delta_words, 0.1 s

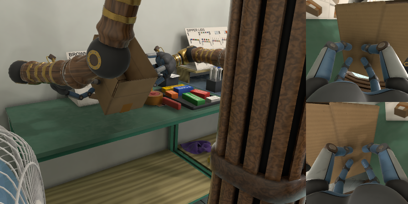R -56 295 1216, -89 29 -36, 32 95 -4, 46, tips 0 -31 177, 35 0 179, 0 35 179, -33 1 178. L -254 294 1085, 68 28 68, 9 -95 31, 47, tips 0 32 178, 35 0 179, 0 -35 179, -34 -2 179. Base. Camera 1296, 0 33 94, 100 -1 0

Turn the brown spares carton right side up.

R left 6 down 28 away 3 tipnear 6 cw 3 tipright 11 open 7t500492504i500500500m500500500r496496502 L down 29 away 6 tipnear 13 ccw 3 tipright 2 open 6t500507503i500500500m500500500r498505501 B500500500
